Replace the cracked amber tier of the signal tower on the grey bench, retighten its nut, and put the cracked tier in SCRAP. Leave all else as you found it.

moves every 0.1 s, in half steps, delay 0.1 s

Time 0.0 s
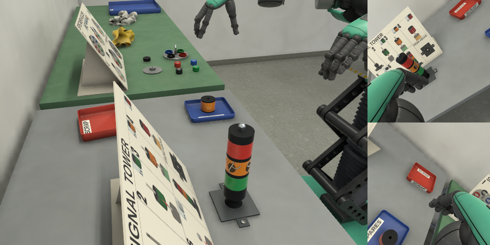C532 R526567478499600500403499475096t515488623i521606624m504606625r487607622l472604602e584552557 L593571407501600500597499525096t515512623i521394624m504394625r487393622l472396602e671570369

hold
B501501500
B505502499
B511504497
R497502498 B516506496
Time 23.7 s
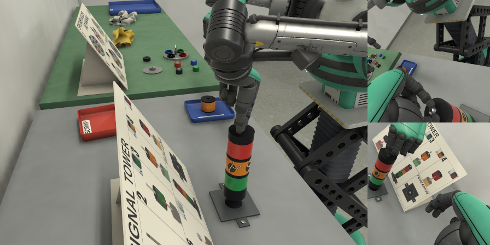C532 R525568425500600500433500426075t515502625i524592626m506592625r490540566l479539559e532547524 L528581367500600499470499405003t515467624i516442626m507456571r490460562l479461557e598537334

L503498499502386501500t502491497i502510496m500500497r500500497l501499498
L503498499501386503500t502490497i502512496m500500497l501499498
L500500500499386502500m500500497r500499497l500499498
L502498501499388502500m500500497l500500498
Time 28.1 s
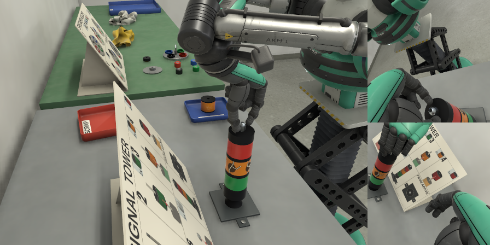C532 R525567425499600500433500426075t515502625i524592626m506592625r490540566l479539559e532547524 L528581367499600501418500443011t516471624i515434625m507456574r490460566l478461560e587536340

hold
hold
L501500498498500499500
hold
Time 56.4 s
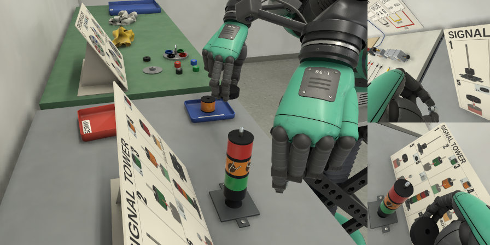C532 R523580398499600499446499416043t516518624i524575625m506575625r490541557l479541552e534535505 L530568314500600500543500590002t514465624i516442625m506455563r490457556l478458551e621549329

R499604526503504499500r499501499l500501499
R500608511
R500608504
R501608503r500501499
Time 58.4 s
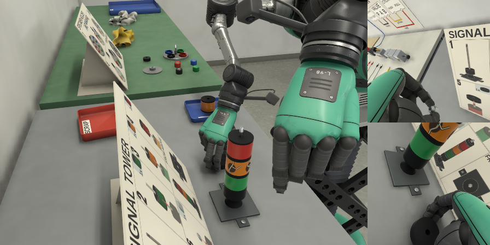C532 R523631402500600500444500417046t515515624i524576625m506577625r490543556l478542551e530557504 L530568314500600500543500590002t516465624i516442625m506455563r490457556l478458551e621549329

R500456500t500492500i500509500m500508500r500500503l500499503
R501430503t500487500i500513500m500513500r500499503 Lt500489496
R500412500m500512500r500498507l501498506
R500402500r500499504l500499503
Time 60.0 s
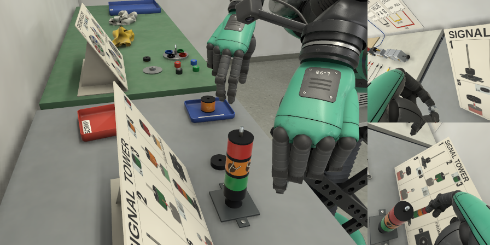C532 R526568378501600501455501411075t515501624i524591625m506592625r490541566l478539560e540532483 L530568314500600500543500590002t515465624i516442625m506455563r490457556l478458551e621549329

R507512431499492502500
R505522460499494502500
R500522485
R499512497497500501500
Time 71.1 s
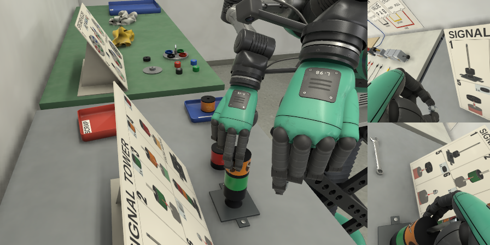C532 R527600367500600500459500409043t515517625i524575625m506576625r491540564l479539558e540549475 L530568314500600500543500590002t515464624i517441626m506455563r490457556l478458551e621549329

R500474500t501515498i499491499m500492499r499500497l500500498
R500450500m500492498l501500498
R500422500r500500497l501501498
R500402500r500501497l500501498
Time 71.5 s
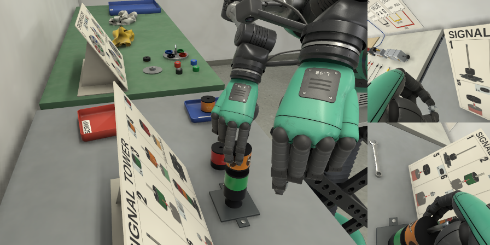C532 R527594367500600500459500409043t515517624i524575625m506575625r490540561l479539555e540546475 L530568314500600500543500590002t515464624i517441626m506455563r490457556l478458551e621549329

R501394503
R491406516500504500500t500516497r500501497l500500498e512446508 Le502500501
R472432538500510500500e500450529
R452468562501516498500t500515497r500501498l500501498e483474552
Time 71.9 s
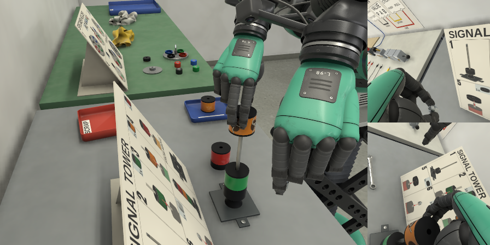C532 R527573368499600500458500409043t516517625i524575626m506575625r490541558l479540553e543536475 L530568314500600500543500590002t515464624i517441626m506455563r490457556l478458551e621549329

R442504579501520498500e472490566
R437522586500522500500e468504576
R435526585500522500500r499502499l500501499e471514575
R438530584500522500500
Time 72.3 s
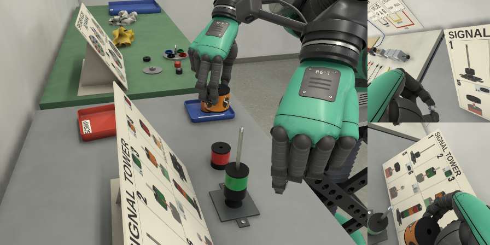C532 R513572386500600500444500417043t515517624i524575626m506575625r490542556l478541551e536534493 L530567314500600500543500590002t515464624i517441626m506455563r490457556l478458551e621549329

R438528584500522500500
R438526584502520501500
R437528586503520499500
R437530586501522498500
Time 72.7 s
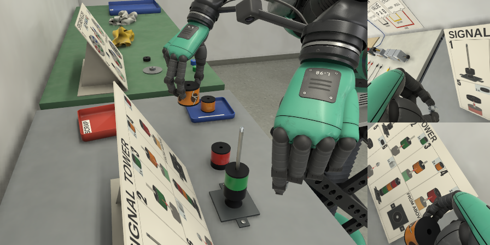C532 R499578405500600500431499428043t515517624i524575626m506575625r490543556l478542551e533537508 L530568314500600500543500590002t515464624i517441626m506455563r490457556l478458551e621549329

R438532584500522500500
R440540578502520501500
R446554572502520501500
R455570561500516500500
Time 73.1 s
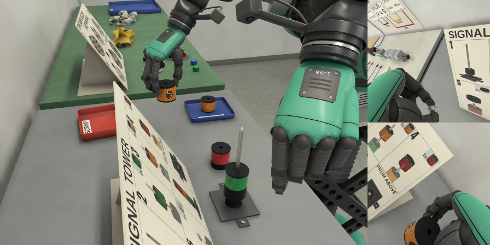C532 R487585420500600500421500438043t515517624i524575626m506575625r490543556l478542551e532539517 L530568314500600500543500590002t515464624i517441626m506455563r490457556l478458551e621549329

R468586547500512500500
R481598529502508501500
R492604512
R499600502
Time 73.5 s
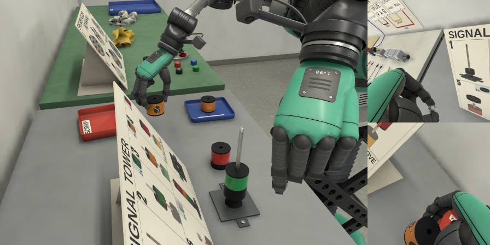C532 R479604431500600500416500446043t515517624i524575626m506575625r490543556l478542551e532547523 L530568314500600500543500590002t515464624i517441626m506455563r490457556l478458551e621549329

R500588500
R500566500
R502542501
R502522501
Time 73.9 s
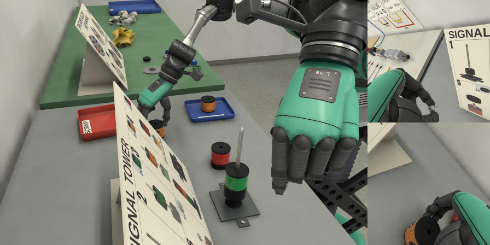C532 R479624431500600500416500446043t515517624i524575626m506575625r490543556l478542551e531557521 L530568314500600500543500590002t515464624i517441626m506455563r490457556l478458551e621549329

R502510501
R502506501
hold
hold
Rt501508499i500496499m500496499
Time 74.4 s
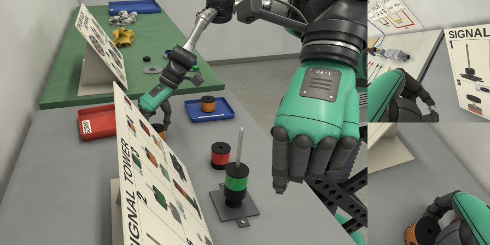C532 R479625431499600500416500446044t515517624i524575625m506575625r490543556l478542551e531557521 L530568314500600500543500590002t515464624i517441626m506455563r490457556l478458551e621549329

R502504501t500501500i500501500m500500501
R500502500t500499500m500501500
R500498500t500498500i500502500m500502500
R499484502t500498500i500502500m500502499
R499464502t500498500i500503500m500503500
R502440501t500493500i500509500m500508500r500498504l500499503
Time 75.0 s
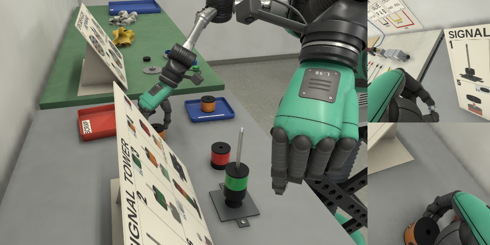C532 R478622431500600500416500447049t515514624i524578626m506578625r490543556l478542551e531556522 L530568314500600500543500590002t515464624i517441626m506455563r490457556l478458551e621549329

R505424502t500488500i500514500m500513500e504458511
R515414516500498500500m500512500r500498507l501498506
R528420530501494498500r500500504l501499503
R546444549501490498500r500500504
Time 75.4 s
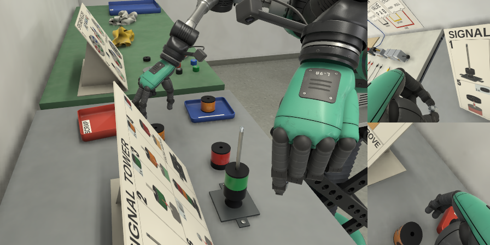C532 R482605434499600500417500445073t514503624i524591626m506591625r490541562l478540556e533547528 L530568314500600500543500590002t515464624i517441626m506455563r490457556l478458551e621549329

R563472566498490499500l500500502
R569490575498488499500r500500502
R569498575501486498500r500500502
R570500573501488498500l500500501
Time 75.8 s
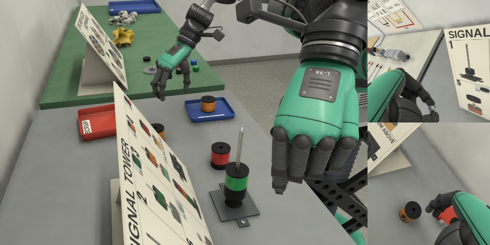C532 R494601448499600499421499439075t514502624i524591626m506592625r490541564l478540558e538545542 L530568314500600500543500590002t515464624i517441626m506455563r490457556l478458551e621549329

R570502573501488498500r500499501l501500501
R572502574501486498500r500499501
R570502573501486498500
R565510569501488498500l500499501e570514563
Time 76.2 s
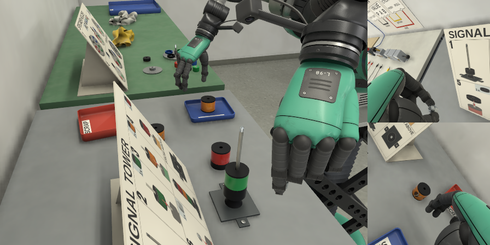C532 R509601464499600499427499431075t514502624i524591626m506592625r490540566l479540559e550548560 L530568314500600500543500590002t515464624i517441626m506455563r490457556l478458551e621549329

R557520559502490496500e565516551 Lt502490497i501511496
R538528537e544516533
R518530519501496498500
R506520507
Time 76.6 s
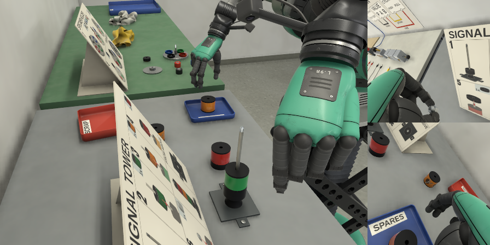C532 R519606475500600499432499427075t514502624i524591626m506592625r490540566l478539559e565552573 L530567314500600500543500590002t516464624i516441625m506455563r490457556l478458551e621548329

hold
hold
hold
R502508501t501503500i500498500m500497500
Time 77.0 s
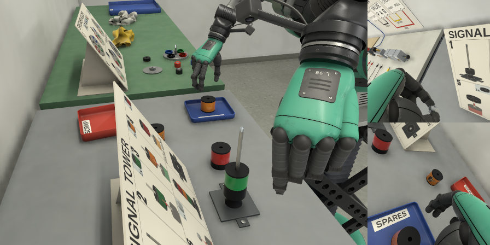C532 R519608475500600500432500427075t514502624i524591626m506592625r490540566l478539559e565552573 L530568314500600500543500590002t516464624i516441625m506455563r490457556l478458551e621549329

R502522501t501506500i500496500m500495500
R502538501m500495500
R501548503t500505500i500496500m500495500
R501552503t500504500i500496500m500496500
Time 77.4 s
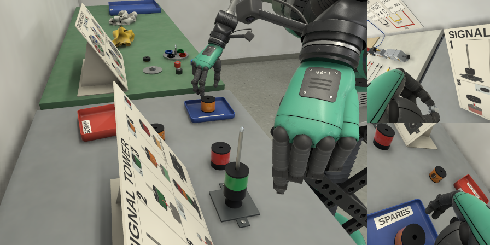C532 R520615475500600500432500427064t515508624i524587626m506587625r490540566l478539559e564554573 L530568314500600500543500590002t516464624i516441625m506455563r490457556l478458551e621549329

R502548501t499500500i500501500m501500500
R502536501t500505500i500498500m500498500
R502526501t500501500i500498500
R500514500t500504500i500498500
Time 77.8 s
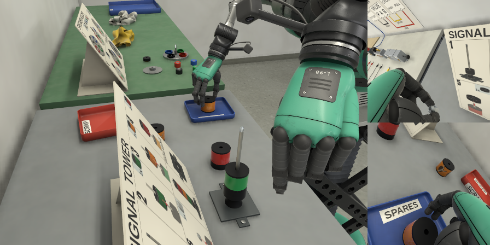C532 R520623475500600500432500427060t515511624i524586626m506585625r490540566l478539559e563557572 L530568314500600500543500590002t516464624i516441625m506455563r490457556l478458551e621549329

Rt500499500i500498500
hold
Lt500490497
hold
hold
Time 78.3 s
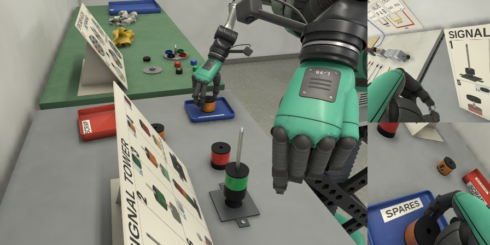C532 R520624475500600500432500427057t515511624i524583626m506583625r490540566l478539559e563557572 L530568314500600500543500590002t516465624i516441625m506455563r490457556l478458551e621549329

hold
R498498499
hold
hold
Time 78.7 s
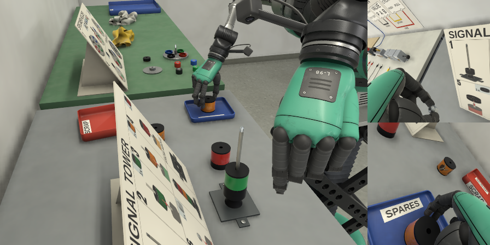C532 R520624475500600500432500427058t515511624i524583626m506583625r490540566l478539559e563557572 L530568314500600500543500590002t515465624i516441625m506455563r490457556l478458551e621549329

hold
Rt500505500i500495500m500495500
hold
Rt500505500i500495500m500495500
Rt500504500i500495500m500495500
Rt500504500i500495500m500495500
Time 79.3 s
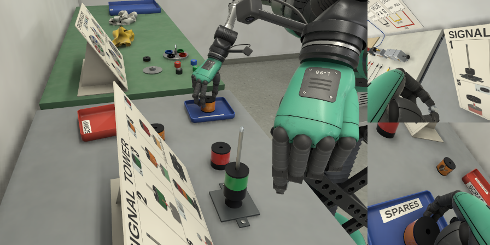C532 R520624475500600500432500427049t515515624i524578626m506579625r490540566l478539559e563557572 L530568314500600500543500590002t515465624i516441625m506455563r490457556l478458551e621549329

Rt500504500i500494500m500495500
Rt500499500i500499500m501500500
Rt500506499i500497499m500499499r500500499
Rt501512498i499495499m500496499r500500497l501501498
Rt501516498i499493499m500494499
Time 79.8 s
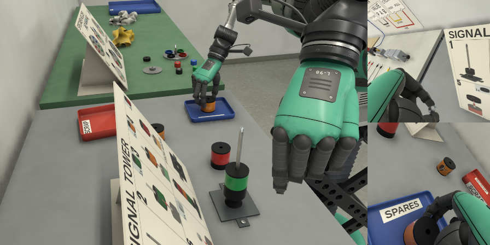C532 R520624475500600500432500427044t515516624i524575626m506575625r490540566l478539559e563557572 L530568314500600500543500590002t515465624i516441625m506455563r490457556l478458551e621549329

R502490501m500494499r500500497l501501497
R502474501t501515498i499491499m500493499r500500497
R501448498m500492498l501500498
R501422494r500500497l500500498e501472498
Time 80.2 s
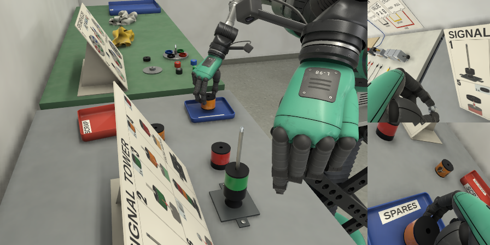C532 R520620475500600500432500427042t515518624i524575626m506575625r490540562l479540556e563557572 L530568314500600500543500590002t515465624i516441625m506455563r490457556l478458551e621549329

R504406482l500500498e490464489
R508402464500498500500e475462478
R512408444500496500500r500501497l500501498
R518420427500494500500
